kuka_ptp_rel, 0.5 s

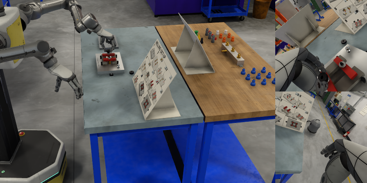R joints 19 105 -11 116 -101 67 -126, 501 -447 213, 0 1 -100, 94 -34 0, 104, tips 9 -10 133, 25 112 135, 6 113 135, -11 113 131. L joints 64 72 -74 129 41 -70 83, 615 248 96, 3 1 -100, -100 -2 -3, 20, tips 15 -31 134, 26 -68 135, 7 -68 135, -11 -46 60. Torso joints 702. Base. Camera 843 -1717 1035, -1 84 -54, 100 2 0

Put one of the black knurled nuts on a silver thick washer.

R: PTP_REL {A1 0.59, A2 0.00, A3 -0.52, A4 0.01, A5 0.02, A6 0.09, A7 0.01}
L: PTP_REL {A1 15.41, A2 5.32, A3 -14.42, A4 -9.51, A5 44.21, A6 32.45, A7 -70.71}
L: GRIP(5.2)
L: SET_thumb({thumb_x 0.1, thumb_y 3.6, thumb_z 1.0})
L: SET_index({index_x 0.4, index_y -1.4, index_z 0.6})
L: SET_middle({middle_x -0.4, middle_y -1.6, middle_z -0.1})
